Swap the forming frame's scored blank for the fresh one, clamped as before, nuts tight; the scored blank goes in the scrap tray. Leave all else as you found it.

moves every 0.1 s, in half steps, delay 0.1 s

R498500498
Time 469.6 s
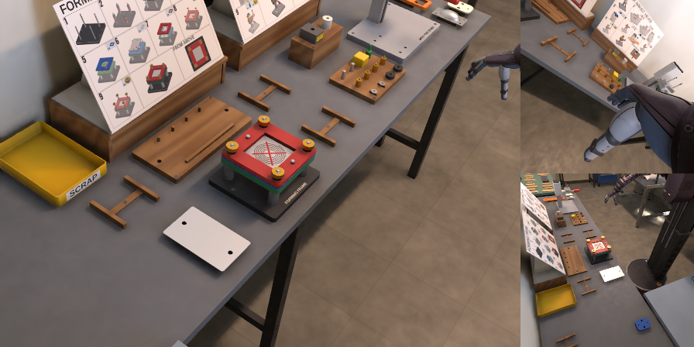C543 R661724582500600500430500571081t513490603i518589604m503590605r489590602l476588586e725649530

B503505506
B509516521
R495498497 B516530539
B520540551
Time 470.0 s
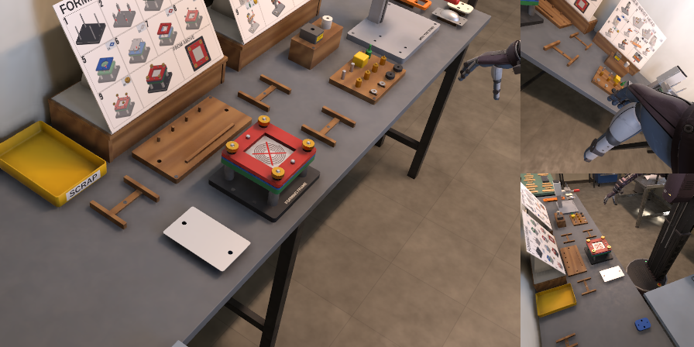C543 R648724580499600500426500567081t513490603i518589604m503590605r489590602l476588586e712649532

B521542553
B518536545
B511521527
hold
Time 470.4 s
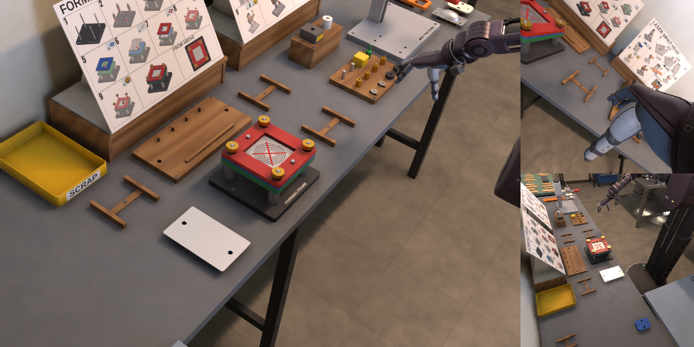C543 R612724571501600500418501558081t513490603i518589604m503590605r489590602l476588586e688649532

hold
hold
hold
hold
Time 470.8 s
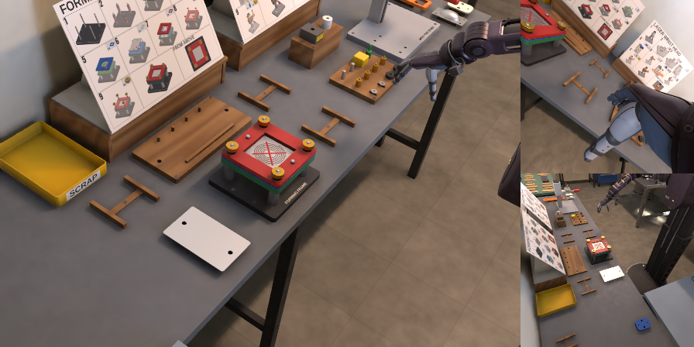C543 R613724572500600500418500557081t513490603i518589604m503590605r489590602l476588586e685648532

hold
hold
hold
hold
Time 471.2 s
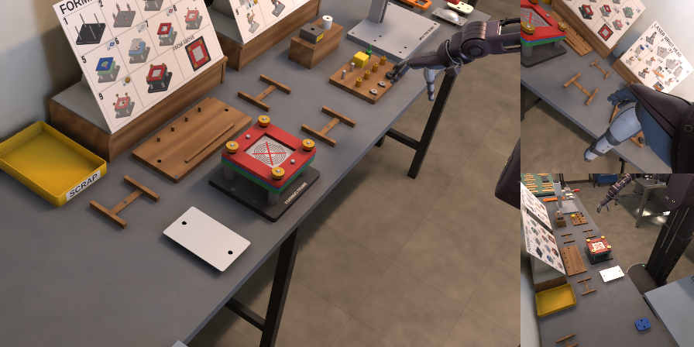C543 R613724572500600500418500557081t513490603i518589604m503590605r489590602l476588586e684649532

hold
hold
hold
hold
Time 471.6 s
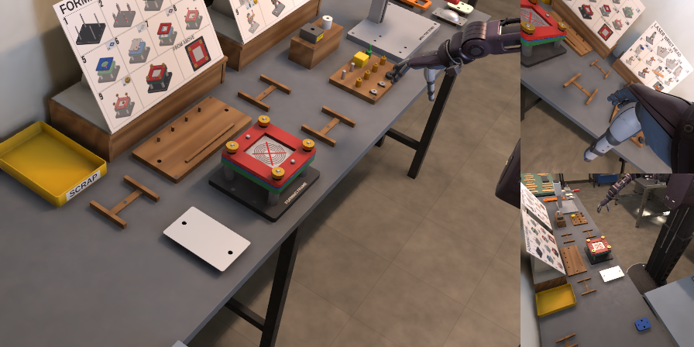C543 R612724572500600500418500557081t513490603i518589604m503590605r489590602l476588586e684648532

R500498498e502500502
hold
Re503500504
hold
Re503502504
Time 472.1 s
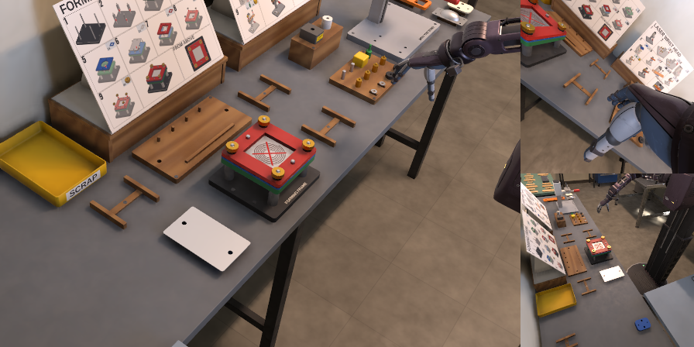C543 R613724572500600500418500557081t513490603i518589604m503590605r489590602l476588586e685649533

Re504502501
Re503504504
Re504500501
Re501502504
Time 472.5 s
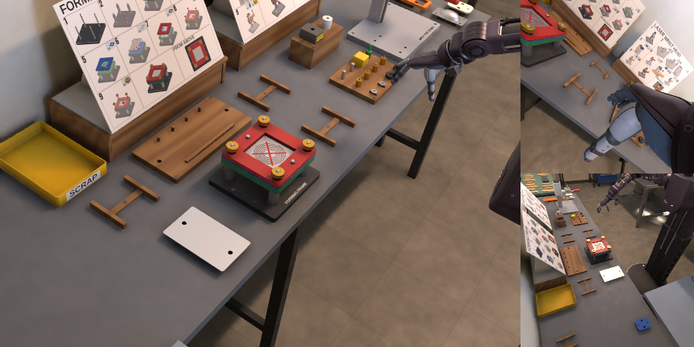C543 R613724572500600500418500557081t513490603i518589604m503590605r489590602l476588586e685649533

Re502500502
Re502502502
Re502502500
R500498498e500500498
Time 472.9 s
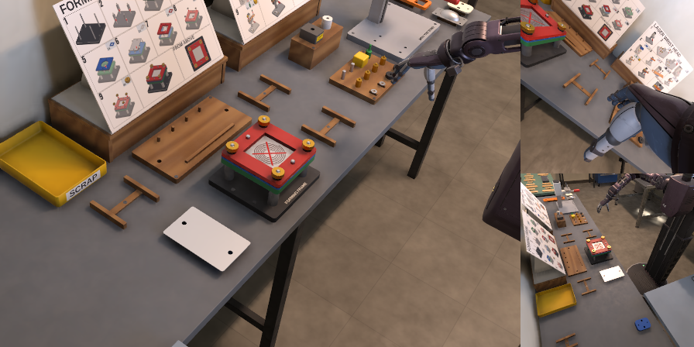C543 R613724572500600500418500557081t513490603i518589604m503590605r489590602l476588586e686649534

Re500500498
Re499502496
Re499504496
Re499504494
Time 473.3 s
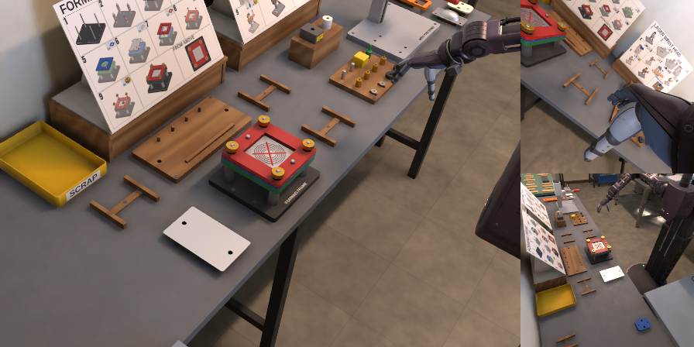C543 R613724572500600500418500557081t513490603i518589604m503590605r489590602l476588586e686650533

Re499506494
Re499508492
Re501510492
R497500496e501512492
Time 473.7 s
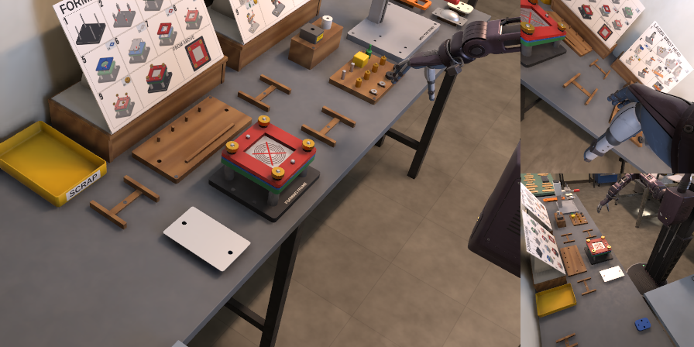C543 R613724572500600500418500557081t513490603i518589604m503590605r489590602l476588586e686651531

Re501512492
Re501514490
Re503518490
Re503520490
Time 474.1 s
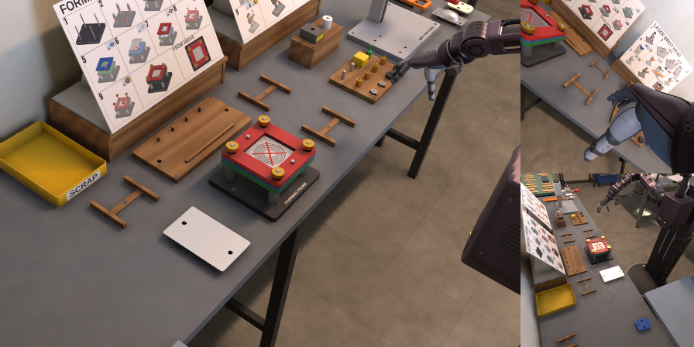C543 R613724572500600500418500557081t513490603i518589604m503590605r489590602l476588586e686654530

Re505524489
Re505526489
Re505528489
Re505528491
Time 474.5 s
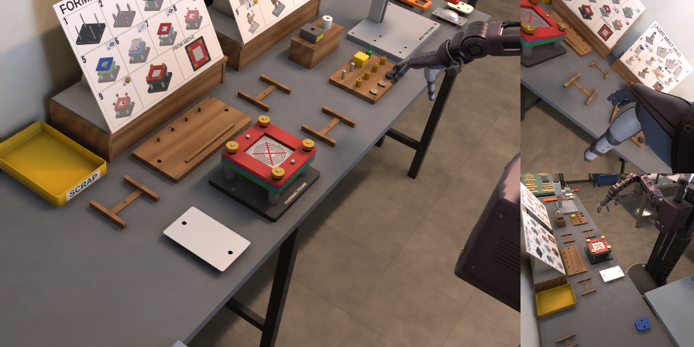C543 R613724571500600500418500557081t513490603i518589604m503590605r489590602l476588586e687658527

R498500498e505526493
Re503522495
Re503520495
Re501518496
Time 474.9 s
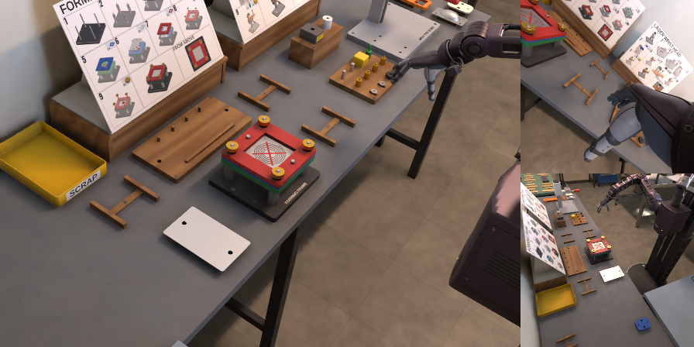C543 R613724571500600500418500557081t513490603i518589604m503590605r489590602l476588586e687663526

hold
Re502512498
hold
R500502498
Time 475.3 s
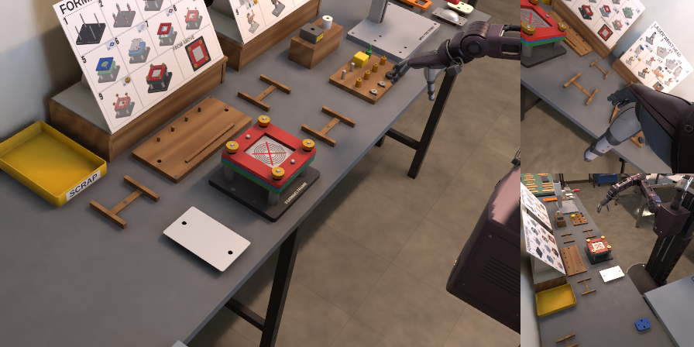C543 R612724571500600500418500557081t513490603i518589604m503590605r489590602l476588586e688665525

hold
hold
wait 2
Ri501500500r500487501l500496502
Ri502500500m501500500r500463494l502476506
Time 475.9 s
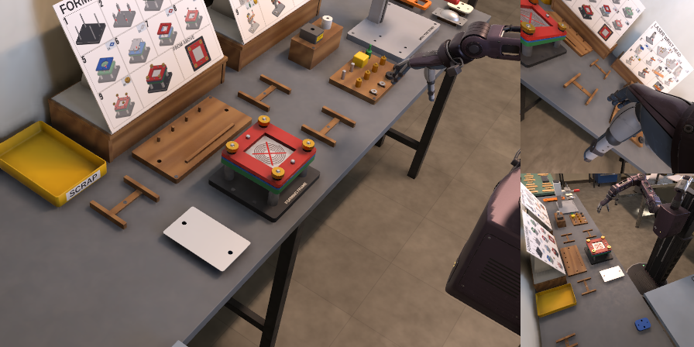C543 R613724571500600500418500557081t513490603i518589604m503590605r490587603l476587586e688665525

Rm502500500r502448471l505451493
Rr502460456l506451469
Rr502484464l504473462
Rr501497484l501494472
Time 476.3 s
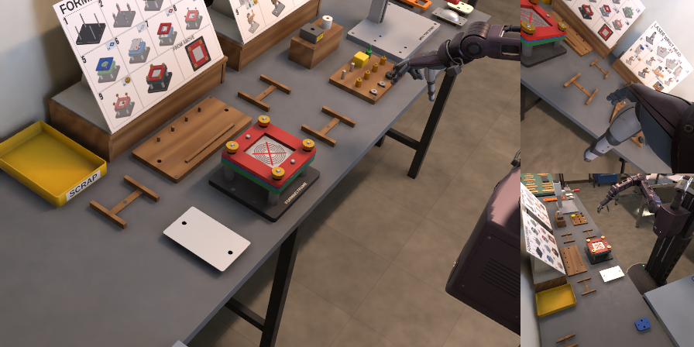C543 R613724571500600500418500557081t513490603i520589604m505590605r491534562l482532562e688665525

Rl500500491
Rr500499496l500500496
Rr500500496e509528505
Re517554510
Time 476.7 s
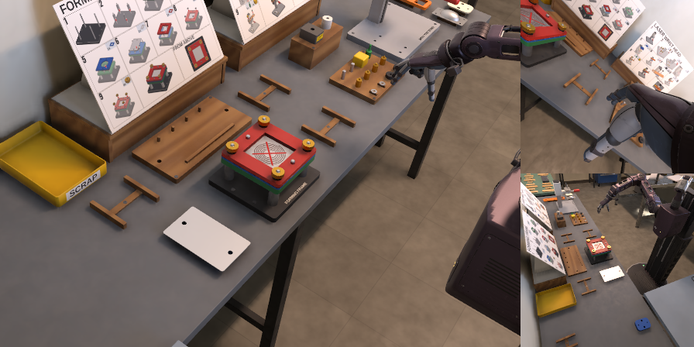C543 R613724571500600500418500557081t513489603i520589604m505590605r492533556l482533551e688666526

Re520570513
Re514568514
R498500498e508562513
Re505552509
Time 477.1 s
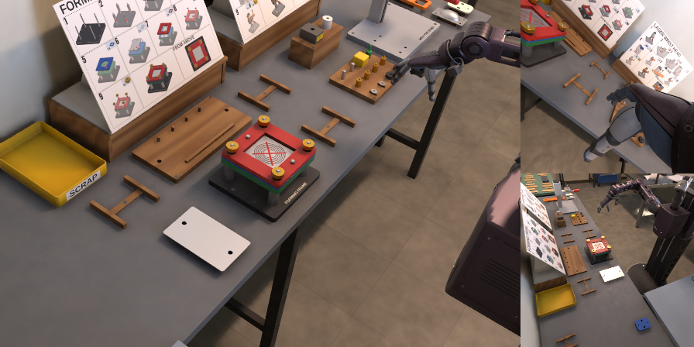C543 R613724572500600500418500557081t513489603i520589604m505590605r492534555l482533550e691679528

Re501542508
Re501536506
Re499532506
hold
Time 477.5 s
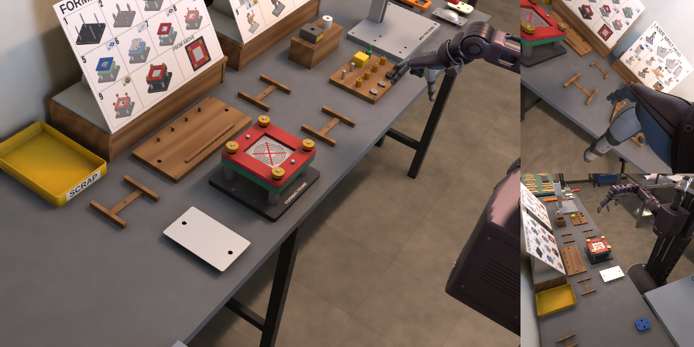C543 R613724572500600500418500557081t513489603i520589604m505590605r492534555l482533550e692687529

Re501520504
hold
Re499518504
hold
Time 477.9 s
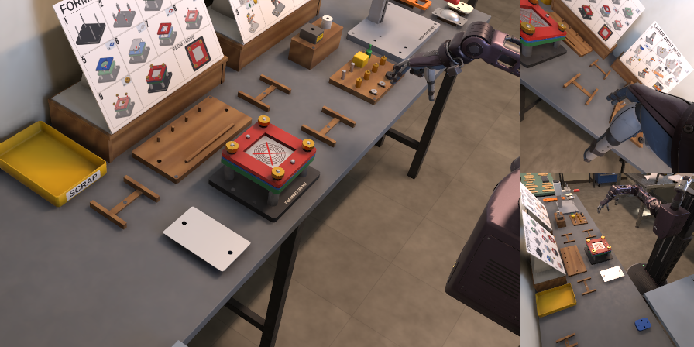C543 R613724571500600500418500557081t513489603i520589604m505590605r492534555l482533550e691690530

hold
hold
hold
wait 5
R473496478t500511501i500485501m500488500
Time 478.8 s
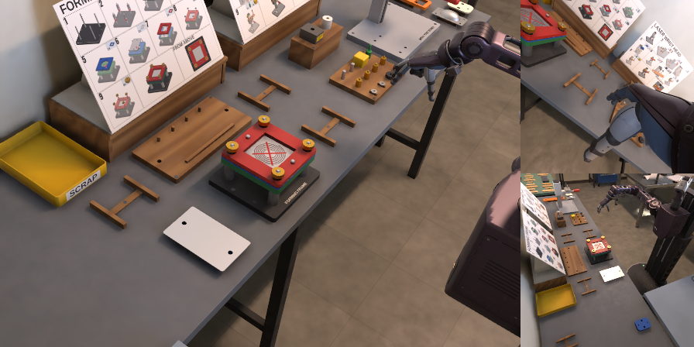C543 R613724572500600500418500557081t513489603i520589604m505590605r492534555l482533550e691691530

R445494453500502500500t500512501e472514520
R422492434t500514501i500488500m500488500e453516529
R411492427500504500500t500512500i500490500m500488500
R407492424t500512500i500494500m500488500
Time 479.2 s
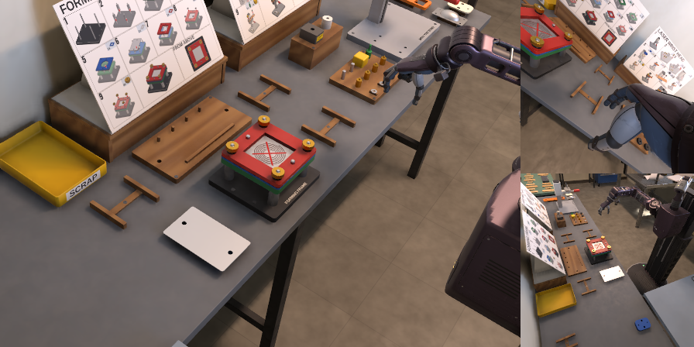C543 R599723560500600500419500558056t513505605i520572605m505574605r492534555l482533550e683694535

R409492424500502500500t500505500i500495500m500493500
R409490424500502500500t500504500i500496500m500495500
R408490422500502500500i500498500m500498500
R408490422500502500500t501515498i500493499m500493498r500500498l501500498
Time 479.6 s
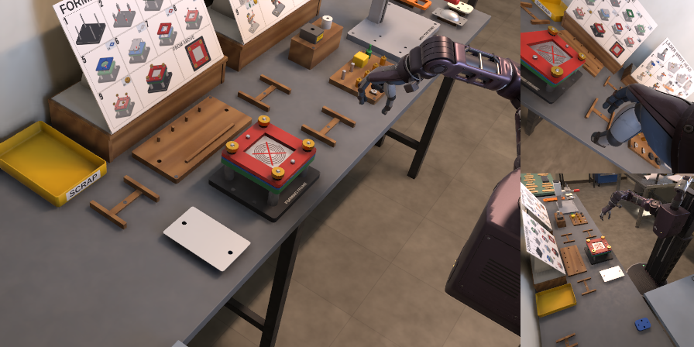C543 R581721545500600500420500560041t513512605i520566606m505566605r492534555l482533550e664696542

R410490421500502500500t500505499i500497499m500497499r499500500l500500499e417352497
R408492420500504500500t500499500i501500500m500501500r500500501e409342484
R406490420i500503501m500503501r500500501l500500501e395354472
R404488418502506500500e384388462
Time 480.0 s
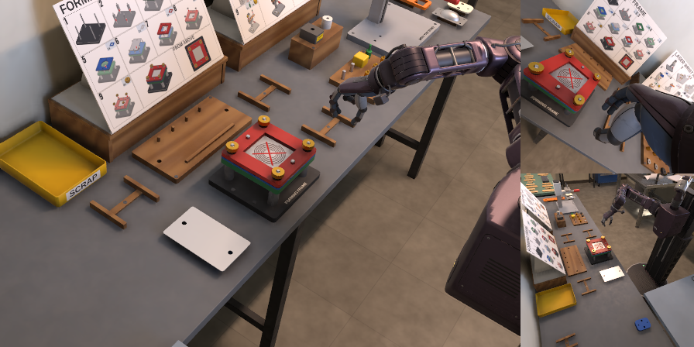C543 R563720530500600500421500561036t513516604i520564605m505564605r492533556l482533550e644673541

R406490420500504500500e386436461
R411490423e391458458
R411494423500502502500e394460448
R415510427500502502500e400472445
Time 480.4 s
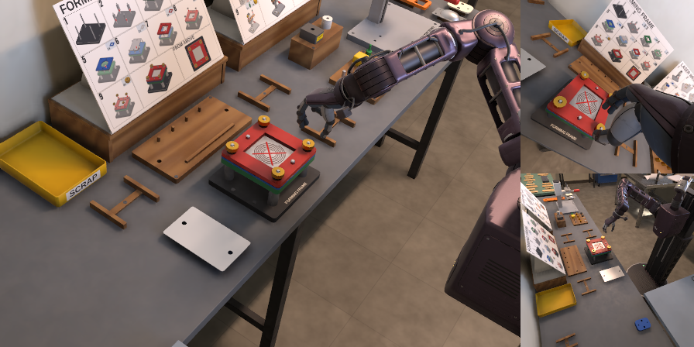C543 R544718515501600500422501563038t513514604i520565606m505565605r492534556l482533550e621661532

R424528434e408496450
R452548456500502500500
R479554479
R497536494
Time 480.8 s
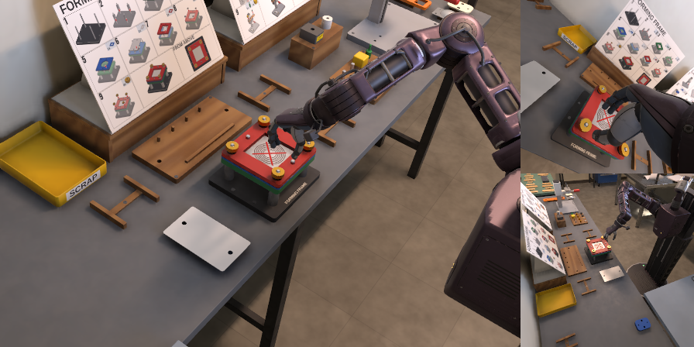C543 R533725506501600500423501564038t513514604i520565606m505565605r492534556l482533550e608661525

R502514498
hold
hold
hold
hold
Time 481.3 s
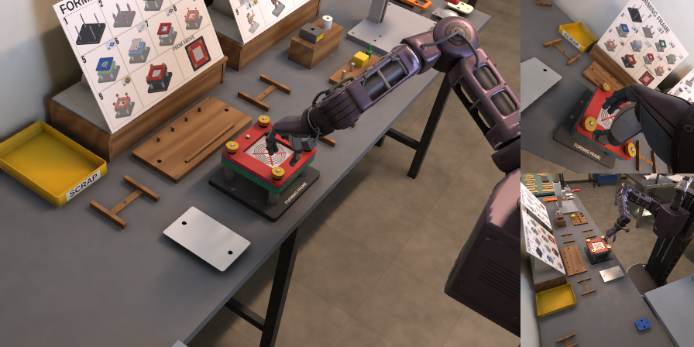C543 R533728506500600500423500564038t513514604i520565606m505565605r492534556l482533550e607664525

hold
R499498496
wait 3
R499516496
R499534496
R497544496
R497542496
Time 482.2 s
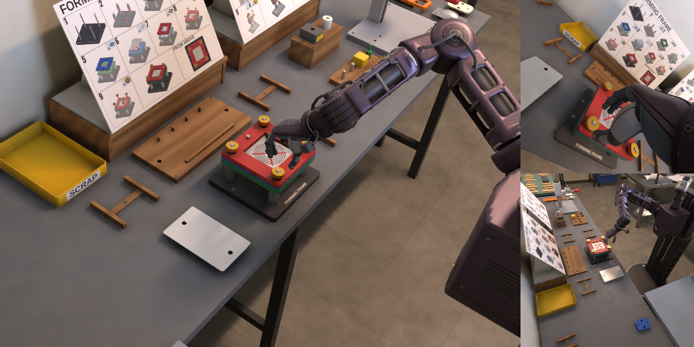C543 R533733506500600500423500564038t513514604i520565606m505565605r492534556l482533550e605667526

R497540496
R500532498500498502500e492514501
R500520498
hold
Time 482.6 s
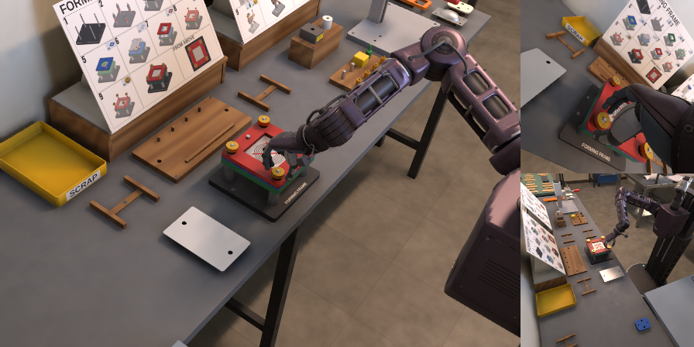C543 R532740506500600500423500564038t513514604i520565606m505565605r492534556l482533550e603670526

hold
hold
R502498498t500506500i500489500m500489500
hold
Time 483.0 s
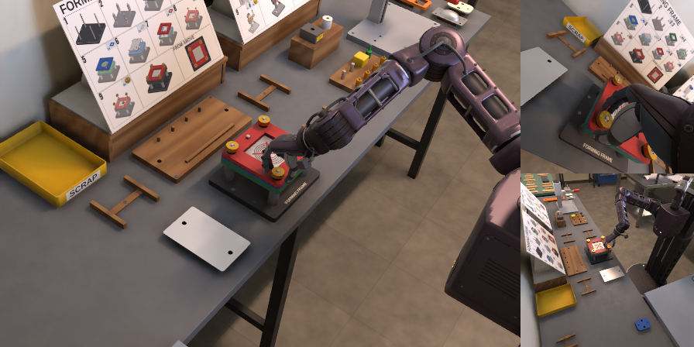C543 R532741506500600500423500563035t513515604i520563606m505562605r492534556l482533550e603670526

Ri500493499m500495500
Rt500504500i500498499m500501499
Rt500504500m500502499
Rt500504500
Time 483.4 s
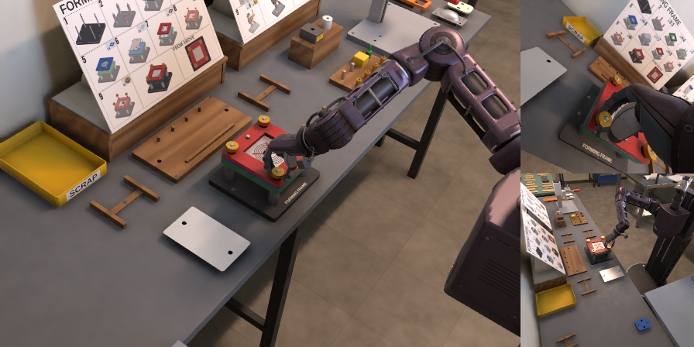C543 R532741506500600500423500563025t513522605i520558606m505561606r492534556l482533550e603670526

Rt500507498i499494499m500493498r500500499l500500499
Rt501517494i498488497m500487496r500500498l500500498
Rt502522491i498486496m499485495r500500497l501500498
Rt503525489i498485495m499485494l501501498
R502498498500480500500t504528487i498484494m499484493r500500498l501501498
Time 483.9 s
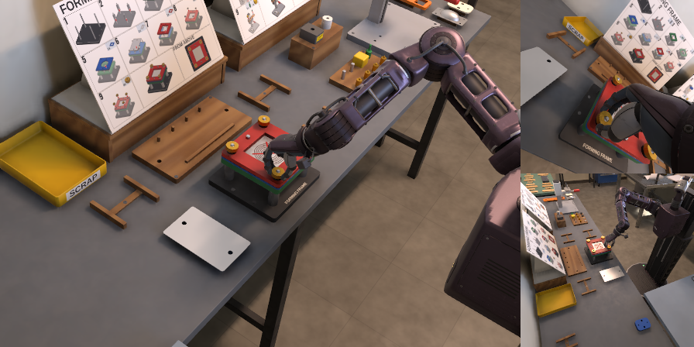C543 R532741506500600500423500563020t513525604i520556605m504559605r492533553l482533548e603670526

R502496500500444498500t503520492i498487496m500487496r500500498
R502496500500414498500t502520492r500500498l500500498e549506534
R502498500500402500500t500522491i498487495m501487495r500500498l500500498
R502498498500402500500t499525489i498484495m501486495r500500498
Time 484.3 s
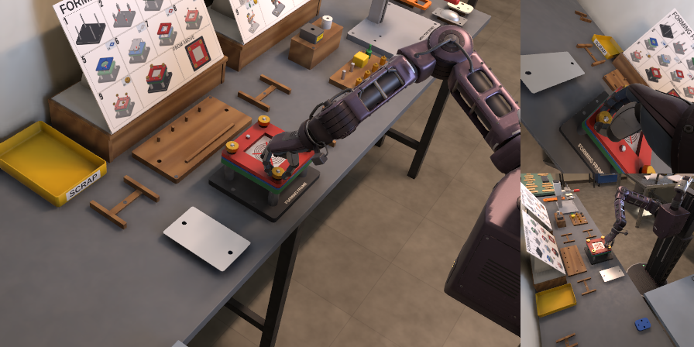C543 R532741506501600500404501527019t516526604i520556605m504558605r492534551l482534546e609671530

R502498498500410500500t499528487i498483494m501485494r500500498l500500498
R500498498500418502500t499530485m500484493r500501498e517552524
R498498498498416502500l500501499e509586525
R498498498498414500500t500528487i498485495m499485494l500501499
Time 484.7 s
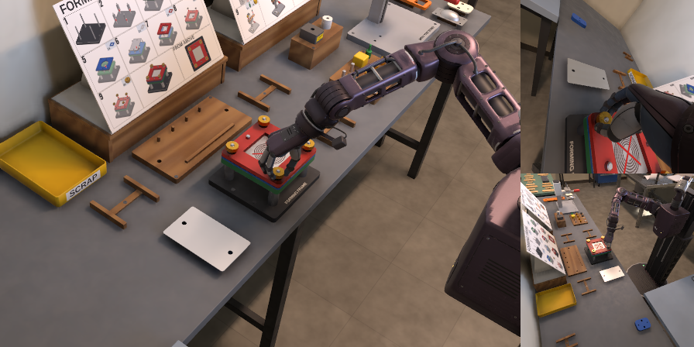C543 R533741506500600500405501467018t515525604i520554605m505557605r492534548l482534544e614676535

R498496498498434500500t499527488i498486495m500486494r500501499
Rt499525489i498488495m500488495l500501499
R499498496t498523491i498490497m500489496
Rt498521492i498491497m500490496r499501499
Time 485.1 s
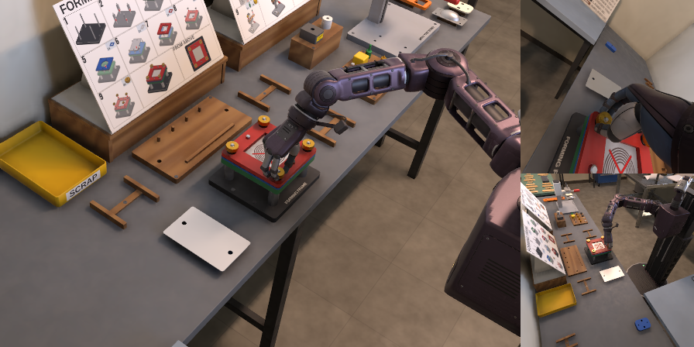C543 R533741506500600499423500436019t514524604i521554605m505557605r492535547l482535543e613688536

hold
Rt499513496i499495498m500494498
Rt500502500i500499500m500499500r501500500
Rt500499500i500502500m500502500r501499501
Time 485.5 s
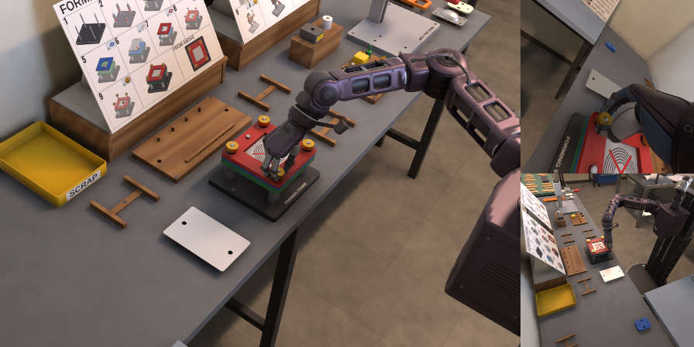C543 R533740506500600499423500436021t514523604i520554605m505557605r491536547l482535542e613688536

Rt500497500i500504500m500504500
Rt500492500i500508500m500508500r500500501l500500501
Rt499491499i500508500r500498502l501498502
Rt499493500m500503500r500499505l501498505
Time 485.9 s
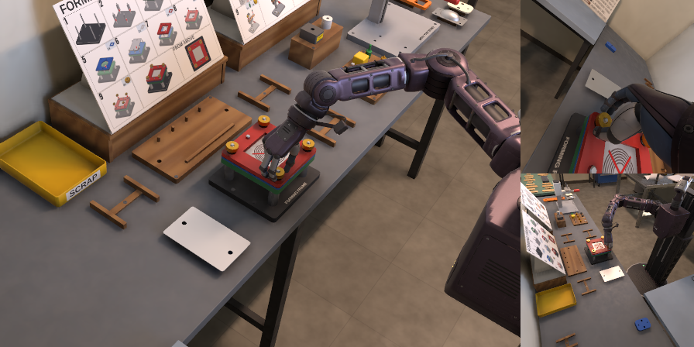C543 R532740506500600500423500436032t514517604i521560605m506563605r492535548l482535543e613688536

Rt499498500l500499503
R502490500l500499502
R505466505500504500500i499501500r499500502l500500501
R512454514500518500500l500500501
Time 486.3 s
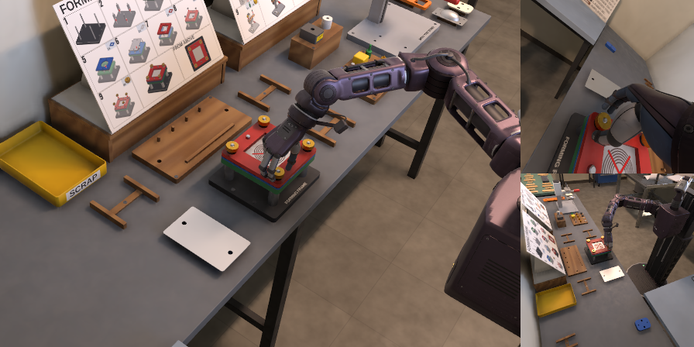C543 R533739506500600500423500436039t513513604i520564605m506565605r492534553l482533547e613688536

R522466525502550500500r500500502l500500501
R527488537502576500500r500500502l500500501
R532496544500590500500l500500501
R535498548500592500500l500500501e545452504
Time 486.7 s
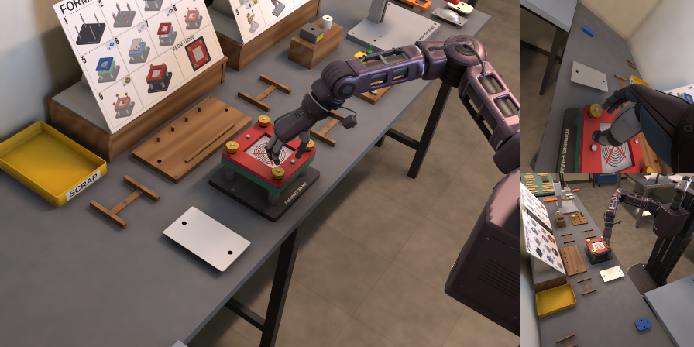C543 R538734514500600500403500477039t513514604i519564605m506565605r492534555l482533548e623678539

R535498548500590500500l500500501e535464501
R535498550500592500500e524476501
R535500550500592500500l501500501e514488500
R533502548500590500500e502492498
